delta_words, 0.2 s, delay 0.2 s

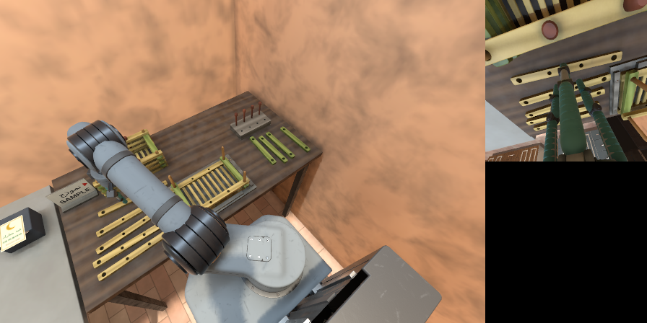R -456 805 427, 0 100 0, 47 0 88, 47. Base. Camera 862, 0 80 59, 100 0 0

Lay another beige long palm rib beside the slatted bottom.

R down 28 away 2 B500500500
